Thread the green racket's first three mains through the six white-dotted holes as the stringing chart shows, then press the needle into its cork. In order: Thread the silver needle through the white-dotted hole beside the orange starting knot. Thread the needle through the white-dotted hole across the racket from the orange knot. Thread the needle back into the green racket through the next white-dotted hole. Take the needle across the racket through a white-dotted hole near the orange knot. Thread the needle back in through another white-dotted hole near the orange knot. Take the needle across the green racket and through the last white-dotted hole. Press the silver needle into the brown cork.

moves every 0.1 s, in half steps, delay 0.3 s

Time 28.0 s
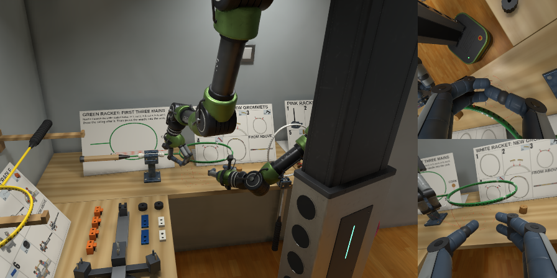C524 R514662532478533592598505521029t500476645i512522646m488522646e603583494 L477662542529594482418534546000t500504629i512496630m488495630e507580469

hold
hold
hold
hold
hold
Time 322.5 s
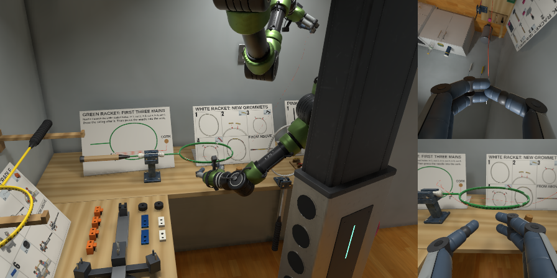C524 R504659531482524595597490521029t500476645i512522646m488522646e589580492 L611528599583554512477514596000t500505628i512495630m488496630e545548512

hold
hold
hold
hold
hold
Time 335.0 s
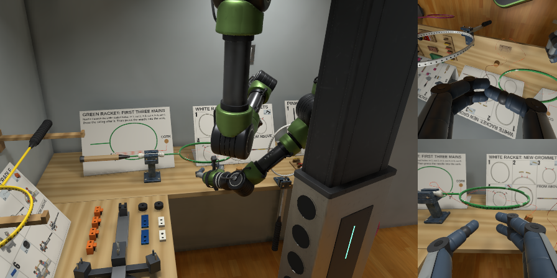C524 R504659531482524595597489521029t500476645i512522646m488522646e589580492 L544621543519588543406528483000t500505628i512495630m488496630e518584443

hold
hold
hold
hold
hold
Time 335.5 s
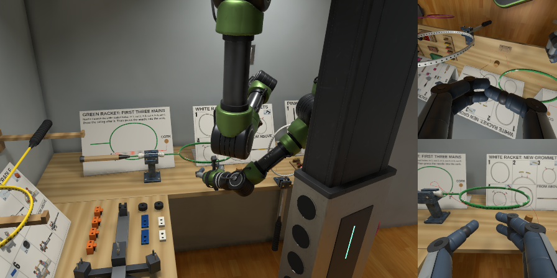C524 R504659531482524595597489521029t500476645i512522646m488522646e589580492 L544621542519588543406528483000t500505628i512495630m488496630e518584443

hold
hold
hold
hold
hold
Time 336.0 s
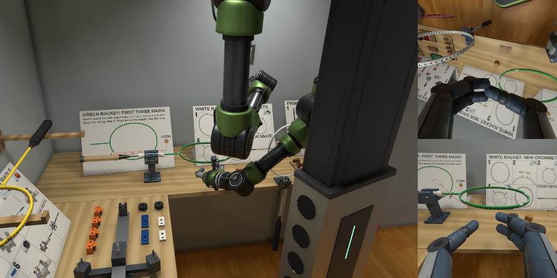C524 R504659531482524595597489521029t500476645i512522646m488522646e589580492 L544621542519588543406528483000t500505628i512495630m488496630e518584443

hold
hold
hold
hold
hold
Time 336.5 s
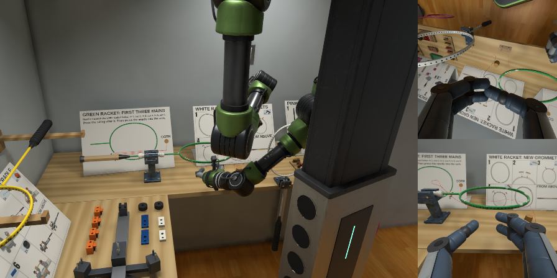C524 R504659531482524595597489521029t500476645i512522646m488522646e589580492 L544621542519588543406528483000t500505628i512495630m488496630e518584443

hold
hold
hold
hold
hold
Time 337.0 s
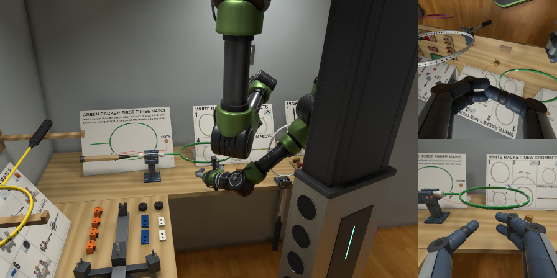C524 R504659531482524595597489521029t500476645i512522646m488522646e589580492 L544621542519588543406528483000t500505628i512495630m488496630e518584443

hold
hold
hold
hold
hold
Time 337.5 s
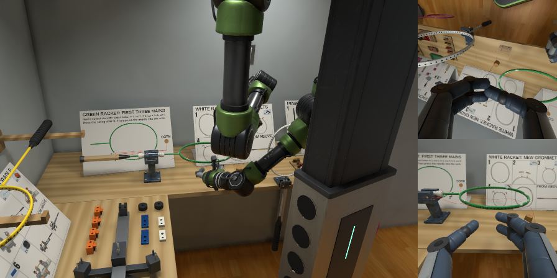C524 R504659531482524595597489521029t500476645i512522646m488522646e589580492 L544621542519588543406528483000t500505628i512495630m488496630e518584443

hold
hold
hold
hold
hold
